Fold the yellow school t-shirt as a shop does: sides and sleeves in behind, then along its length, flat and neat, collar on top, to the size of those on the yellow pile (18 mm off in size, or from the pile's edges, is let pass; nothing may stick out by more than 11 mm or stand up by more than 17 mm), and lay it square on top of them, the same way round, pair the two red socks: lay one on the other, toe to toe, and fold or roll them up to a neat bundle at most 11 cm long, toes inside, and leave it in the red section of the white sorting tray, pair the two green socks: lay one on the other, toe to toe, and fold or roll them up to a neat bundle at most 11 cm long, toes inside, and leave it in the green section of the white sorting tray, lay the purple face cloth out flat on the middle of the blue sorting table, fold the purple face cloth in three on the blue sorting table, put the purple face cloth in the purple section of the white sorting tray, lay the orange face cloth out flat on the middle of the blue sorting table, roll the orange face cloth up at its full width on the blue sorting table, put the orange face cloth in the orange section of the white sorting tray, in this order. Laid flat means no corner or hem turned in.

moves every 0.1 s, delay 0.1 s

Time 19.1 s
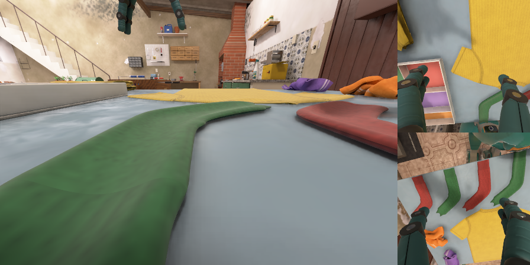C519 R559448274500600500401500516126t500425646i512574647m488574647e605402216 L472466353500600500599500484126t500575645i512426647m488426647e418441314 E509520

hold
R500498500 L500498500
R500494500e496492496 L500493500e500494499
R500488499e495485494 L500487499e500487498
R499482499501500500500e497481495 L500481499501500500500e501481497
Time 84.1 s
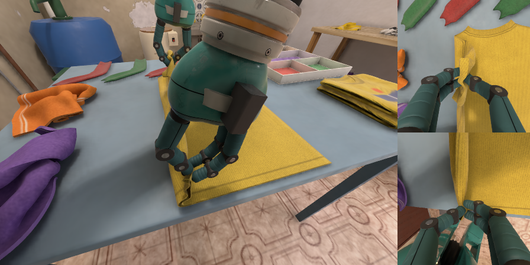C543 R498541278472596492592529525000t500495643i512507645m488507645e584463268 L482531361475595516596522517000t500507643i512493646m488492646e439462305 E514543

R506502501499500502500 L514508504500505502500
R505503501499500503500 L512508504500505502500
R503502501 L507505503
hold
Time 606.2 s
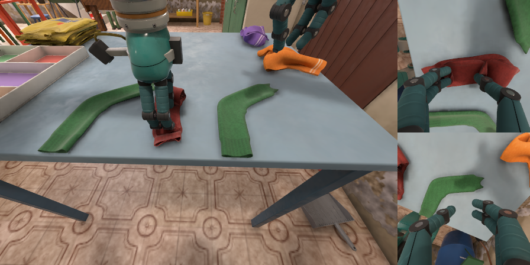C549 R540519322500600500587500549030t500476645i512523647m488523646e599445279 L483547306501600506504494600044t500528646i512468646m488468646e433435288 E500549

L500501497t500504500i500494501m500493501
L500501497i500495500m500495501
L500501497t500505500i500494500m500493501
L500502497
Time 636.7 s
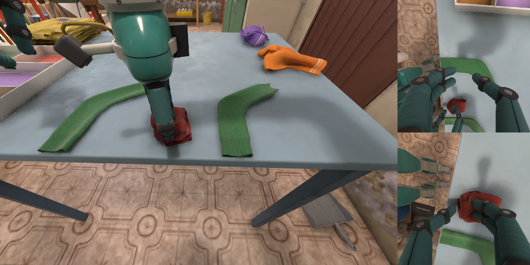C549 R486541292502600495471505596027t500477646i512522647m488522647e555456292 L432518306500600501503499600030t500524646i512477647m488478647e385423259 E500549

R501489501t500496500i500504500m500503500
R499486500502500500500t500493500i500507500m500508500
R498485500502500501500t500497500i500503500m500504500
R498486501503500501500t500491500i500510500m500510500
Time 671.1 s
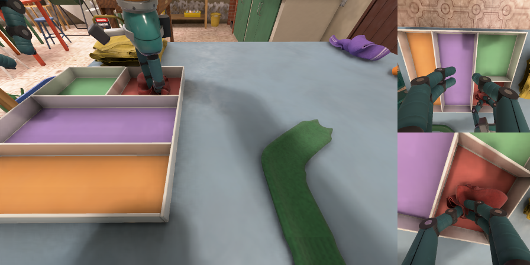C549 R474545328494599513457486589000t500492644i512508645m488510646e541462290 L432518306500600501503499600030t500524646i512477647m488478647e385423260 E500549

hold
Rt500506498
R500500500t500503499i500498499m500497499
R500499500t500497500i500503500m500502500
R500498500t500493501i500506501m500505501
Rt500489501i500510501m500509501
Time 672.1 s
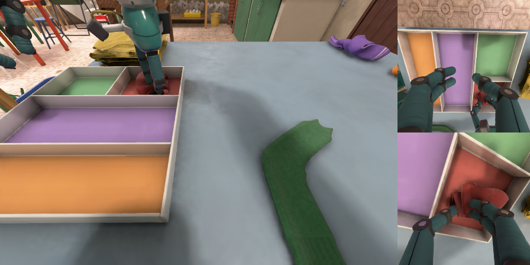C549 R474543329494599513457486589024t500480645i512521647m488521646e541461290 L432518306500600501503499600030t500524646i512477647m488478647e385423259 E500549

R499492501t500496500i500503500m500503500
R500490501i500501500m500501500
R500488501t500495500i500502500m500503500
R499484502t500489500i500509500m500510500
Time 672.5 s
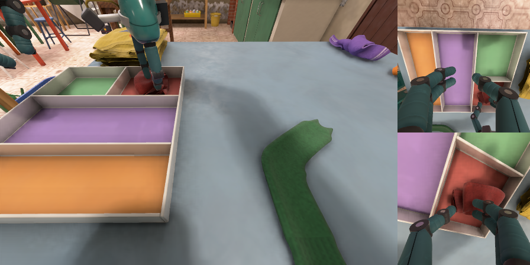C549 R474539329494599513457486589031t500476645i512524647m488524647e542458290 L432518306500600501503499600030t500524646i512477647m488478647e385423259 E500549

R499482502t500496500i500503500m500504500
R499482502t500490500i500509500m500510500
R498483503t500497500i500503500m500503500
R497485504t500489500i500511500m500511500
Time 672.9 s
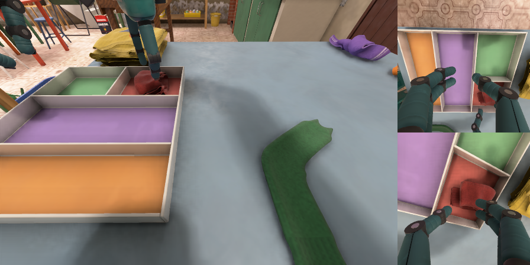C549 R474531330494599513457486589049t500466646i512532647m488532647e542454290 L432518306500600501503499600030t500524646i512477647m488478647e385423259 E500549

R498489504t500483500i500517500m500517500
R499495502t500481500i500519500m500519500
hold
R500500500
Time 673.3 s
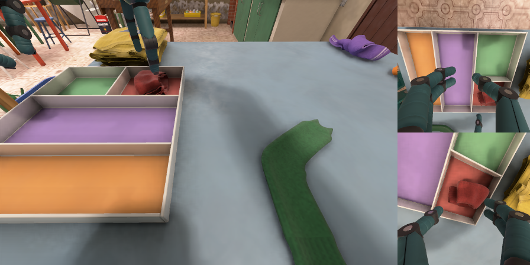C549 R473528331494599513457486589085t500448646i512550647m488550647e541453290 L432518306500600501503499600030t500524646i512477647m488478647e385423259 E500549

hold
Rt500508500i500497500m500496500
R499500499500503500500t500515500i500489500m500489500
R497500499500506500500t500513500m500488500
R496500498500510500500t500507500i500489500m500488500
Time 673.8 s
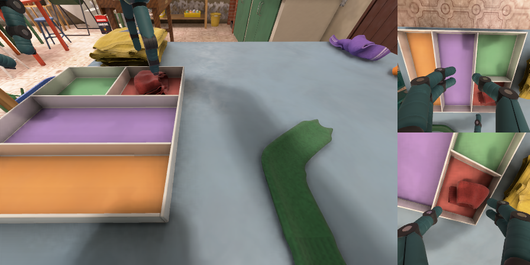C549 R473528331494599513460486591072t500456646i512546647m488546647e540453290 L432518306500600501503499600030t500524646i512477647m488478647e385423259 E500549

R495500498500514500500i500489500m500488500
R495501498499515500500t500502500i500488500m500488500
R494501498499515500500t500509500i500488500m500488500
R494501498500515500500t500512500i500488500m500489500
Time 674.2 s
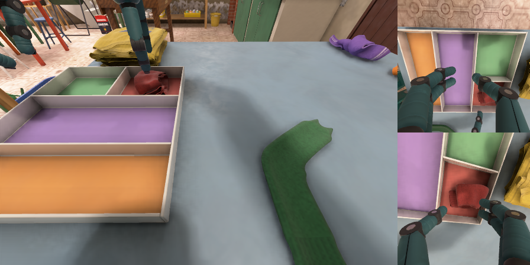C549 R471528330497599513479487597054t500461646i512533647m488532647e536453289 L432518306500600501503499600030t500524646i512477647m488478647e385423259 E500549

R494501497500515500500t500512500i500494500m500494500
R495502497500515500500t500501499i500498499m500498499
R495502498500515500500t500504499i500495499m500495499
R495502498500515500500t500504500i500498500m500499500
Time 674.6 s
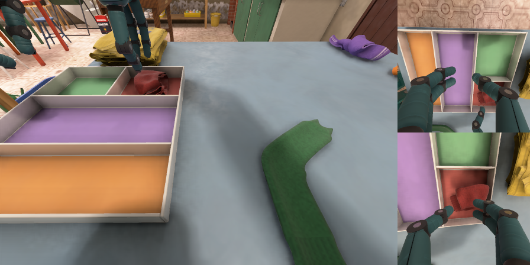C549 R468529329500599513501487599036t500471645i512525647m488524646e532454287 L432518306500600501503499600030t500524646i512477647m488478647e385423259 E500549

R496502499500515500500t500504500i500498500m500499500
R496502499500515500500t500506499i500496499m500496499
R497502499499515500500t500501500i500501500m500501500
R498503499499515500500i500501500
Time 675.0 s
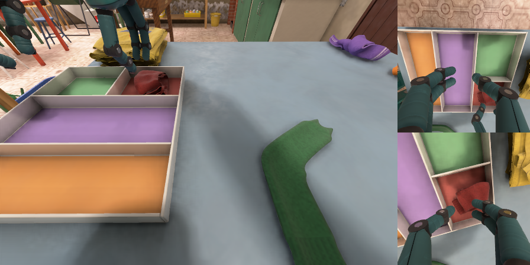C549 R467530329503599513523487596027t500477645i512521646m488521646e528455286 L432518306500600501503499600030t500524646i512477647m488478647e385423259 E500549

R498503499500515500500m500502501
R498504499500515500500
R498504499500515500500
R499505500500514500500
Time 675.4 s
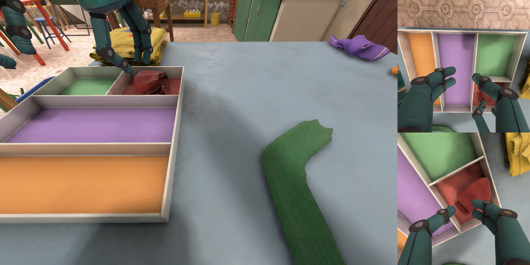C549 R466531328505599511544488589030t500476645i512523646m488523647e525456285 L432518306500600501503499600030t500524646i512477647m488478647e385423259 E500549

R499505500500512500500
R499507500500508500500
R500509500
R500510500
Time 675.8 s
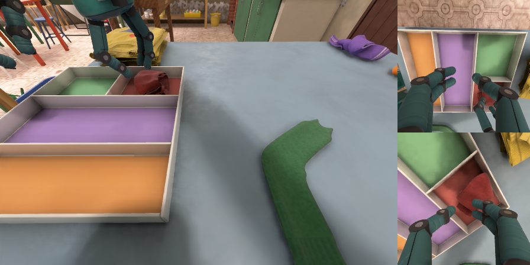C549 R466534328507599510557488581030t500476645i512523646m488523647e523459284 L432518306500600501503499600030t500524646i512477647m488478647e385423259 E500549

R500510500
R500508500
R499506501
hold
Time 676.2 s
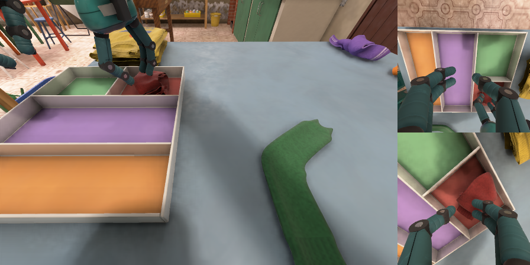C549 R465537328507599510557488581030t500476645i512523646m488523647e522461283 L432518306500600501503499600030t500524646i512477647m488478647e385423259 E500549

R500501500
hold
hold
hold
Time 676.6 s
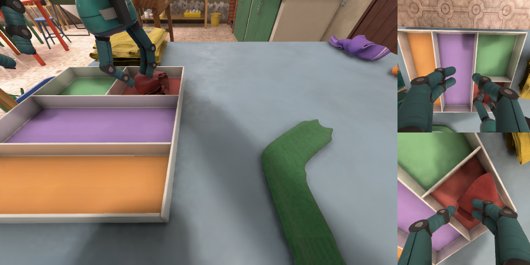C549 R465538328507599510557488581030t500476645i512523646m488523647e522461283 L432518306500600501503499600030t500524646i512477647m488478647e385423259 E500549

R500501500
R500503500
R500504500
R500505500
R500505500
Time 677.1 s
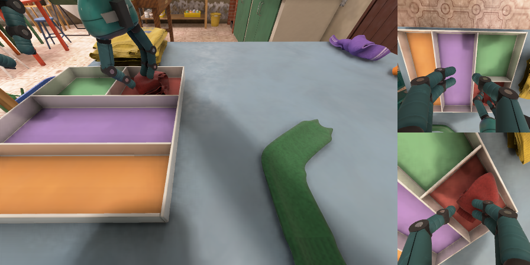C549 R465539328507599510557488581030t500476645i512523646m488523647e522462283 L432518306500600501503499600030t500524646i512477647m488478647e385423259 E500549

R500506499
R500505500
R500505500
R500504500
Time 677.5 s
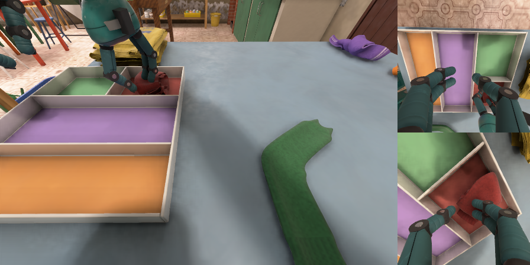C549 R465542328507599510557488581030t500476645i512523646m488523647e522464283 L432518306500600501503499600030t500524646i512477647m488478647e385423259 E500549

R500504500
R500503500
R500503499
hold
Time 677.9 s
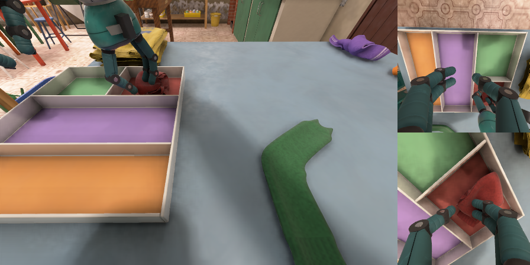C549 R465543328507599510557488581030t500476645i512523646m488523647e521465283 L432518306500600501503499600030t500524646i512477647m488478647e385423259 E500549

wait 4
R500501500
R500502500
R500502500
R500502500i500500501
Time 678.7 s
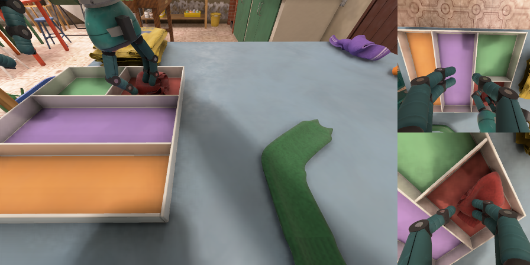C549 R465544328507599510557488581030t500476645i512523646m488523647e521465282 L432518306500600501503499600030t500524646i512477647m488478647e385423259 E500549

R500502500
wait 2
R500501500
Rt500501500i500498500m500498500
R501501501t500502499i500497499m500498499
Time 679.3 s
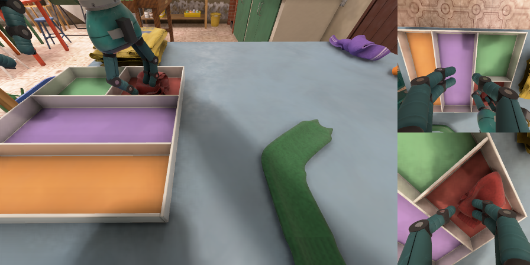C549 R465544328507599510557488581029t500476645i512523647m488523647e521465282 L432518306500600501503499600030t500524646i512477647m488478647e385423259 E500549

Rt500501500i500498500m500499500
R501501502t500501500i500498500m500499500
R501501502t500504499i500496499m500497499
Rt500504500i500496500m500496500
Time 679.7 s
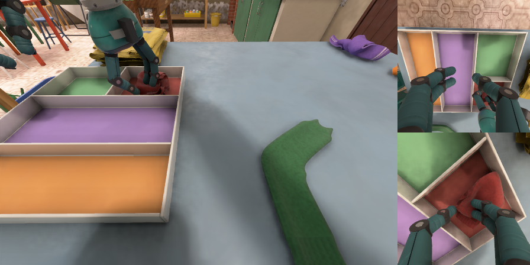C549 R466544329507599510557488581025t500478645i512520646m488521646e521466282 L432518306500600501503499600030t500524646i512477647m488478647e385423260 E500549

R501501501i500495500m500496500
R502501502t500503501m500497501
Rt500503500i500495500m500496500
R501501502t500504500i500496500m500496500
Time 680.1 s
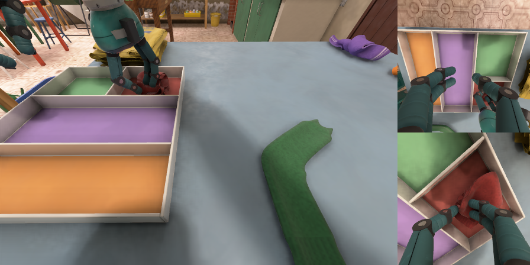C549 R466544329507599510557488581017t500482645i512516646m488517646e521466282 L432518306500600501503499600030t500524646i512477647m488478647e385423259 E500549

R501501502499500500500t500501500i500499500m500499500
R501501501t500504499i500498499m500497499
R501501501t500507497i500495498m500495498
R501502501t500508497i500494498m500494498
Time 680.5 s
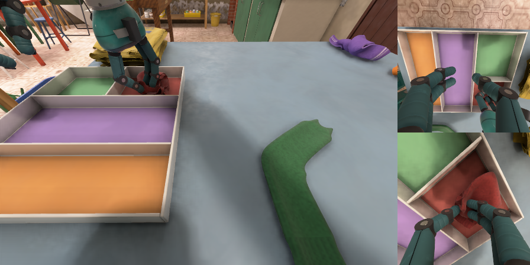C549 R467544330507599510557488581009t500487644i512512645m488513646e521466282 L432518306500600501503499600030t500524646i512477647m488478647e385423260 E500549

R501502501
hold
Rt500502500i500497500m500497500
hold
R500501500
Rt500504499i500497499m500497499
R500502500i500496499
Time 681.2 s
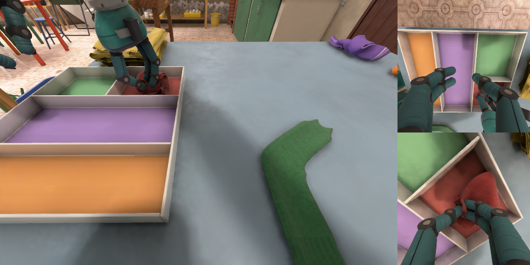C549 R467545330507599510557488581000t500491643i512508645m488509645e521466282 L432518306500600501503499600030t500524646i512477647m488478647e385423259 E500549

Rm500497499
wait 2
R500498500
R501495500
R501492501m500496499
R502488502
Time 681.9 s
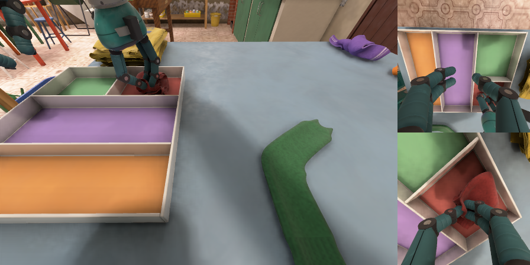C549 R467543330507599509557488581000t500491644i512508645m488509645e522465283 L432518306500600501503499600030t500524646i512477647m488478647e385423259 E500549

R502486503t500504498
R501486503i500496499
R502487504
R503486504
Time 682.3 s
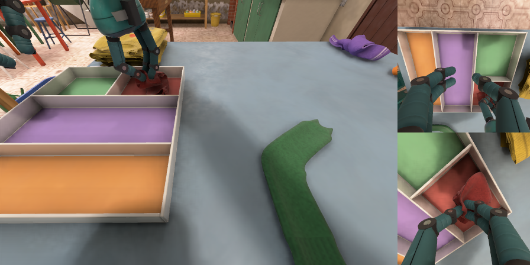C549 R468538332507599509557488581000t500491643i512508645m488508645e523462284 L432518306500600501503499600030t500524646i512477647m488478647e385423259 E500549

R504485503
R503485503t500505499
R503487503
R504487504
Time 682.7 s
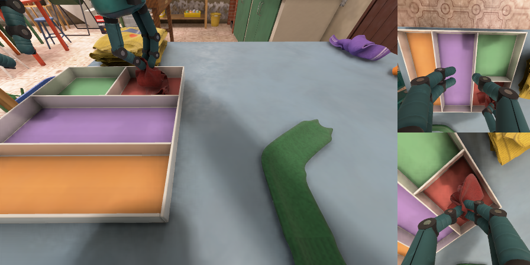C549 R469531333507599509557488581000t500491644i512507645m488508645e525458284 L432518306500600501503499600030t500524646i512477647m488478647e385423259 E500549

R503487504t500505498i500496499m500495499
R502488504
R502489504i500495498m500495498
R502490503t500506498
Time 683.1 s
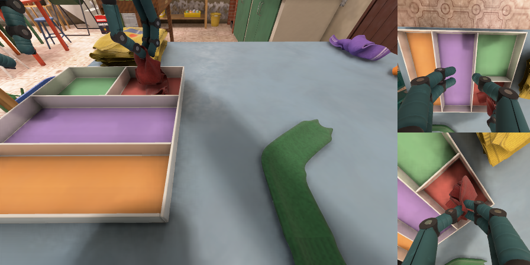C549 R471527335507599509557488581000t500492644i512507646m488508646e525456285 L432518306500600501503499600030t500524646i512477647m488478647e385423259 E500549

R502492502m500495498
R501495501
R500498501i500495498
R500499500
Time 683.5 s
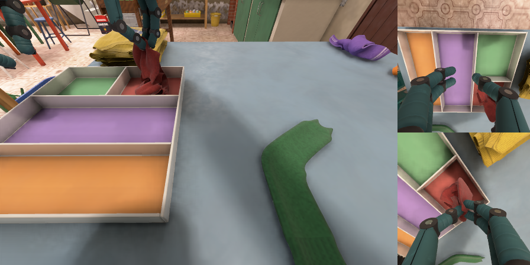C549 R471523336507599509557488581000t500492644i512507646m488508646e526454285 L432518306500600501503499600030t500524646i512477647m488478647e385423259 E500549

R500500500
hold
hold
hold
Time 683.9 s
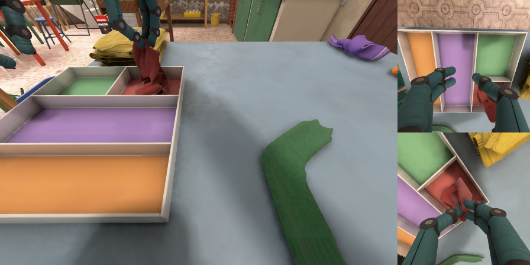C549 R471523336507599509557488581000t500492644i512507646m488508646e526454285 L432518306500600501503499600030t500524646i512477647m488478647e385423259 E500549

hold
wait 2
R500495502499500501500
R500489505498500502500
R501482507497500503500
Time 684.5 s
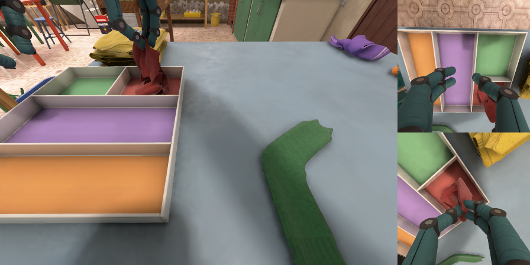C549 R471522336506599508557490581000t500492644i512507646m488508646e525453285 L432518306500600501503499600030t500524646i512477647m488478647e385423259 E500549

R502479506495500503500
R503477506495500503500
R503477504495500503500
R503475502
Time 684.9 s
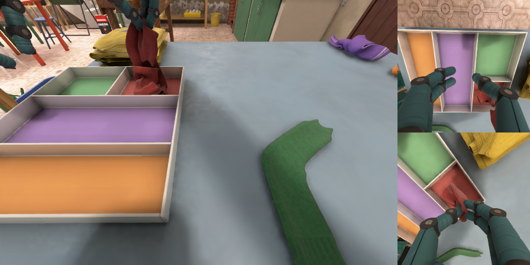C549 R472513339501600502557498582000t500492645i512507646m488508646e522451283 L432518306500600501503499600030t500524646i512477647m488478647e385423259 E500549

R503474501499500501500t500506497
R504472500
R504473498
R505476497
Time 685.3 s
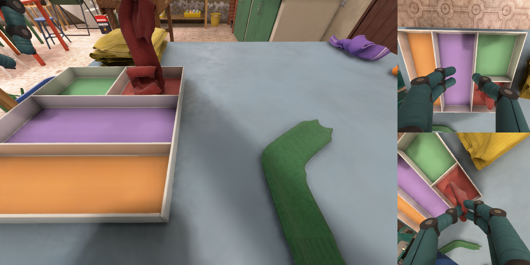C549 R474501339500600500557500582000t500492644i512507646m488508646e523445283 L432518306500600501503499600030t500524646i512477647m488478647e385423259 E500549

R507481495
R510486494
R513491493
R517494491
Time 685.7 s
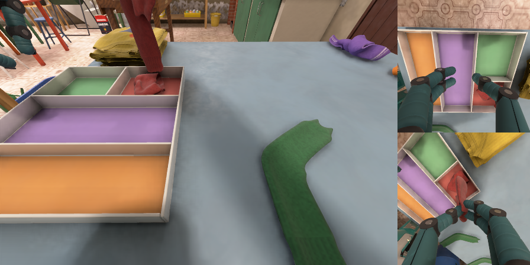C549 R477494337500600500557500582000t500492644i512507646m488508646e533439285 L432518306500600501503499600030t500524646i512477647m488478647e385423259 E500549

R519496489
R521497486
R522497484
R523497483
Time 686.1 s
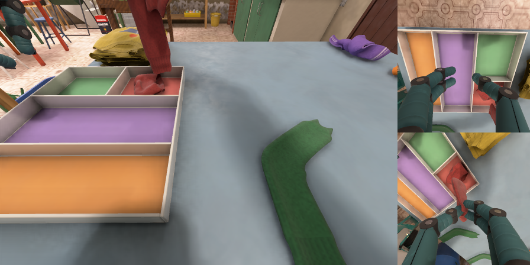C549 R485492331500600501557500582000t500492644i512507646m488508646e548435288 L432518306500600501503499600030t500524646i512477647m488478647e385423259 E500549

R522498483
R520498483
R518499483
R517501482
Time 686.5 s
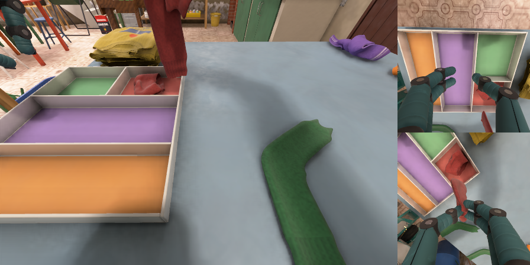C549 R494491324500600501557500582000t500492644i512507646m488507646e561432287 L432518306500600501503499600030t500524646i512477647m488478647e385423259 E500549

R517502481e523493496
R516502480
R516502479
R515504480
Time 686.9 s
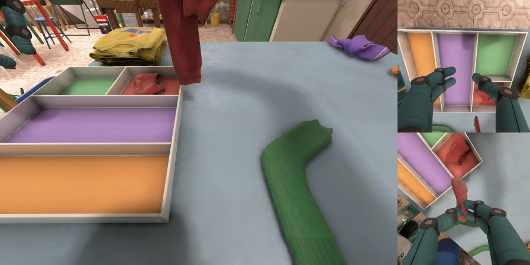C549 R501491317500600500557500582000t500492644i512507646m488507646e569430286 L432518306500600501503499600030t500524646i512477647m488478647e385423259 E500549

R514505480
R513505480
R512505480
R511505480
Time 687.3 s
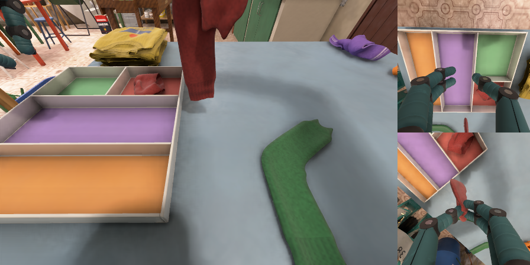C549 R507494307500600500557500582000t500492644i512507646m488507646e579429283 L432518306500600501503499600030t500524646i512477647m488478647e385423259 E500549

R510506481
R508507484
R505509487
R503509491
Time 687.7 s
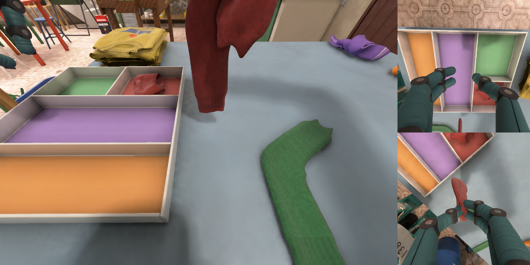C549 R511496299500600500557500582000t500492644i512507646m488507646e584429282 L432518306500600501503499600030t500524646i512477647m488478647e385423259 E500549

R502507494
R501504497
hold
hold
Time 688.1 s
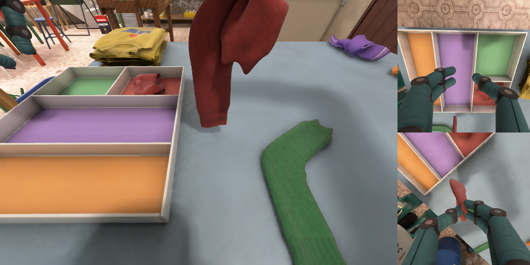C549 R512499297500600500557500582000t500492644i512507646m488507646e584430282 L432518306500600501503499600030t500524646i512477647m488478647e385423259 E500549

hold
hold
hold
R502500494e502495497
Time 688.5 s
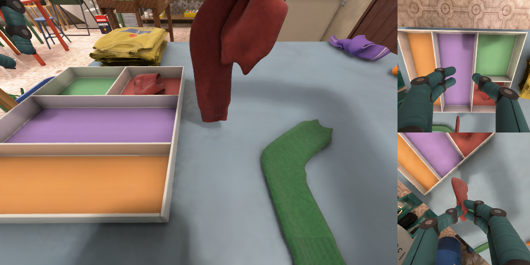C549 R512499297500600500557500582000t500492644i512507646m488507646e584430282 L432518306500600501503499600030t500524646i512477647m488478647e385423259 E500549

R505501488
R508501484
R508502483
R507503488
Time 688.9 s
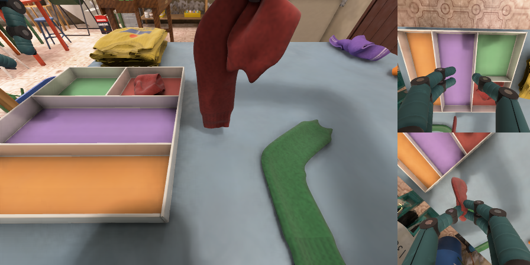C549 R514500292500600500557500582000t500492644i512507646m488507646e587429280 L432518306500600501503499600030t500524646i512477647m488478647e385424260 E500549

R505506493
R503513497
R502517500
R502517505
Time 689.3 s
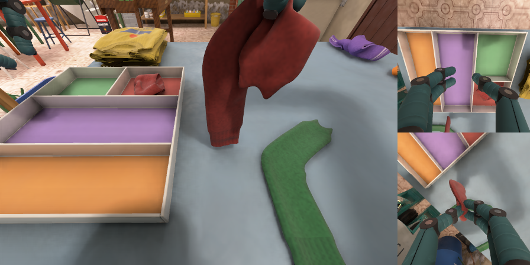C549 R516504289500600500557500582000t500492644i512507646m488507646e589431281 L432518306500600501503499600030t500524646i512477647m488478647e385424259 E500549

R502515509
R502513513
R502512516
R502512517
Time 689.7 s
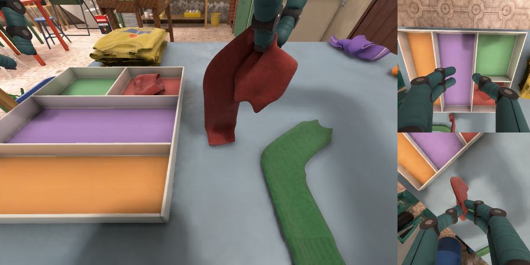C549 R517510293500600500557500582000t500492644i512507646m488507646e589435282 L432518306500600501503499600030t500524646i512477647m488478647e385424259 E500549

R503512518
R502512518
R501512517e496505503
R502513515
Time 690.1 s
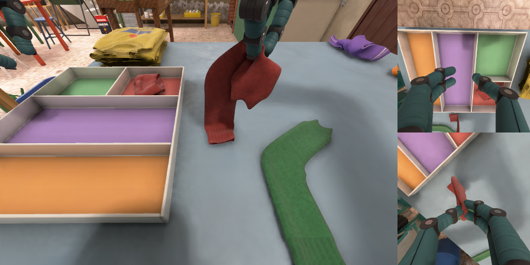C549 R518515301500600500557500582000t500492644i512507646m488507646e588439283 L432518306500600501503499600030t500524646i512477647m488478647e385424259 E500549

R503512514
R503513514
R502512515
R502513515
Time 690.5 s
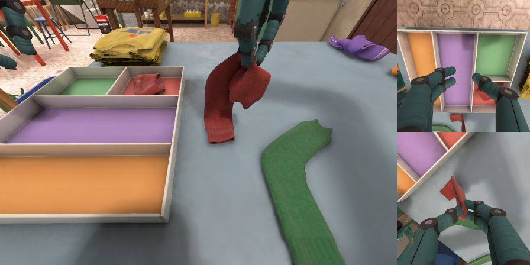C549 R519521307500600500557500582000t500492644i512507646m488507646e587442285 L432518306500600501503499600030t500524646i512477647m488478647e385424259 E500549

R502514515
R502514514
R501513514
R500513514
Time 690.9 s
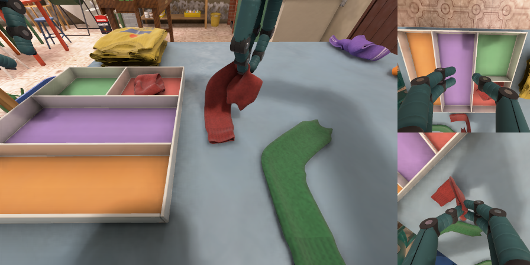C549 R520526313500600500557500582000t500492644i512507646m488507646e585446286 L432518306500600501503499600030t500524646i512477647m488478647e385424259 E500549

R499513513
R497513513
R496513514
R497513514
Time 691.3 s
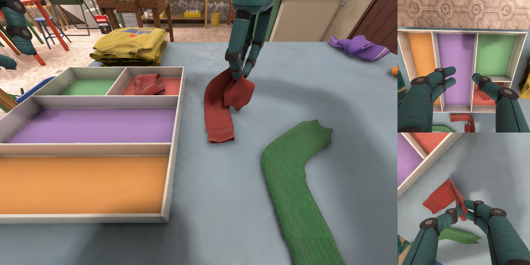C549 R519532319500600500557500582000t500492644i512507646m488507646e582451288 L432518306500600501503499600030t500524646i512477647m488478647e385424259 E500549

R497512514
R496512514
R496512513
R496513513499501501500
